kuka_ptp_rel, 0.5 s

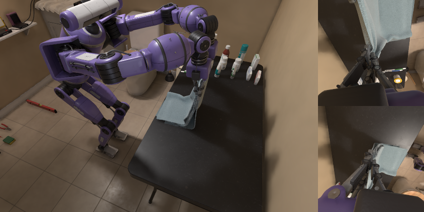R joints 135 53 -83 69 -82 90 -45, 746 -85 267, 15 0 -99, -99 0 -15, 3. L joints 132 52 -77 69 94 -93 -45, 746 82 267, 15 0 -99, -99 1 -15, 0. Torso joints 304. Camera 811 -735 833, -26 64 -72, 93 38 0

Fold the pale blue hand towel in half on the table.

R: PTP_REL {A1 -5.94, A2 -7.45, A3 -3.44, A4 -13.18, A5 -5.09, A6 -11.79, A7 -6.53}
R: GRIP(0.0)
L: PTP_REL {A1 -6.43, A2 -7.37, A3 -1.09, A4 -13.37, A5 -6.97, A6 11.16, A7 -7.12}
